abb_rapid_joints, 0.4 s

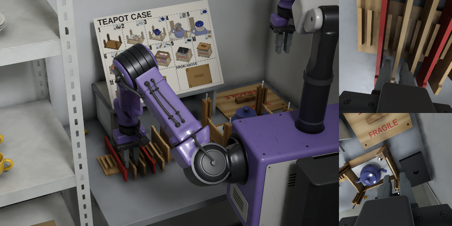R joints 132 13 31 53 3 -106 53, 626 -226 301, 0 0 -100, -9 -100 0, 18. L joints 138 25 1 103 -21 -43 28, 489 343 43, 0 0 -100, 12 -99 0, 20. Torso joints 730. Base. Camera -890 628 1133, 80 -24 -54, -28 -96 1
T_ROB_R: MoveAbsJ [132.4,13.4,30.9,52.8,2.9,-105.9,53.5], vmax, fine, tool0;
T_ROB_R: g_MoveTo 18.0;
T_ROB_L: MoveAbsJ [138.4,24.6,0.8,103.1,-20.7,-43.3,28.4], vmax, fine, tool0;
T_ROB_L: g_MoveTo 20.2;
Set_torso [729.9];
Set_base [0.0,0.0,0.0];

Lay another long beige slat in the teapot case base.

T_ROB_L: MoveAbsJ [137.8,24.5,0.9,102.9,-21.0,-42.7,28.4], vmax, fine, tool0;
